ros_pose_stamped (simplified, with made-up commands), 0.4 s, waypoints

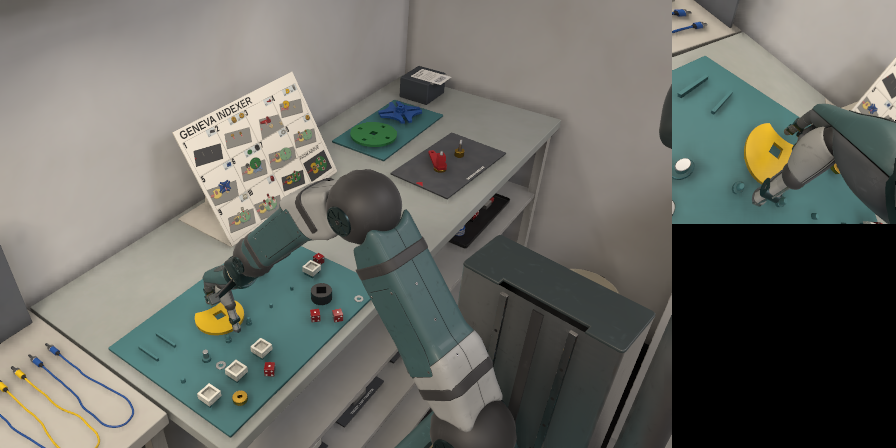R 65 -592 34, 5 0 -100, -9 -100 0, 65, tips 15 -9 124, 16 98 126, 6 44 74. Base. Camera 558 241 960, -56 -57 -60, -71 71 -1
pose: {position: {x: 0.0648, y: -0.5917, z: 0.0344}, orientation: {x: -0.999, y: 0.044, z: -0.025, w: 0.000}}
gripper: {position: 0.0645}
thumb: {thumb_x: 0.0153, thumb_y: -0.0088, thumb_z: 0.1238}
index: {index_x: 0.0156, index_y: 0.0979, index_z: 0.1261}
middle: {middle_x: 0.0058, middle_y: 0.0435, middle_z: 0.0740}
base: {forward: 0.0000, left: 0.0000, turn_left: 0.000}

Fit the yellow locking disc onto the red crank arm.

pose: {position: {x: 0.0653, y: -0.5918, z: 0.0195}, orientation: {x: -0.999, y: 0.044, z: -0.026, w: 0.001}}
gripper: {position: 0.0652}
thumb: {thumb_x: 0.0154, thumb_y: -0.0088, thumb_z: 0.1238}
index: {index_x: 0.0155, index_y: 0.1022, index_z: 0.1246}
middle: {middle_x: 0.0058, middle_y: 0.0435, middle_z: 0.0739}
